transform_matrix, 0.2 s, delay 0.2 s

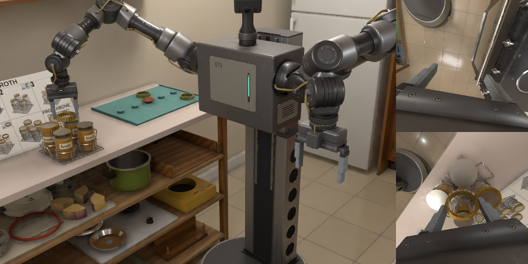R 505 -530 157, 0 0 -100, 85 -53 0, 73. L 374 510 228, 0 0 -100, 0 100 0, 110. Base. Camera 1330 1071 801, -63 -67 -39, -71 70 -4
right matrix: 0.528 0.850 0.000 0.505 0.850 -0.528 -0.002 -0.530 -0.002 0.001 -1.000 0.157; gripper: 0.073
left matrix: -1.000 0.000 0.000 0.374 0.000 1.000 0.000 0.510 0.000 0.000 -1.000 0.228; gripper: 0.110
base: 0.000 0.000 0.000

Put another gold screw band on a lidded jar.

right matrix: 0.528 0.849 -0.001 0.523 0.849 -0.528 -0.003 -0.515 -0.003 0.001 -1.000 0.151; gripper: 0.059
left matrix: -1.000 0.000 0.000 0.375 0.000 1.000 -0.001 0.510 0.000 -0.001 -1.000 0.228
